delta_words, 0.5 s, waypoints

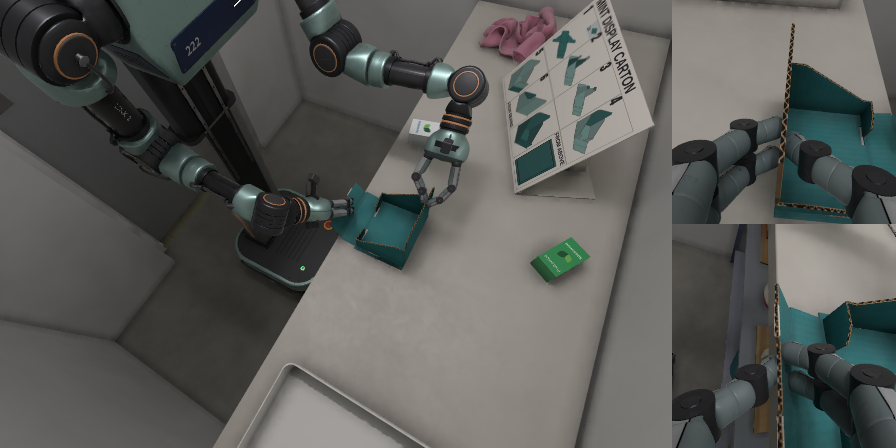R -51 756 433, 63 65 43, 77 -46 -44, 0, tips 0 -8 145, 12 5 145, -12 9 145. L 138 652 377, -33 64 -69, -90 2 44, 0, tips 0 6 144, 12 -7 146, -12 -8 146. Base. Camera 796, -9 89 45, 100 10 0

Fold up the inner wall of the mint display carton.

R right 12 up 2 near 6 tipaway 4 tipleft 8t500520490i500486493m500489495 L left 2 down 6 tipaway 0 open 1t500483490i500516492m500518490 B500500500
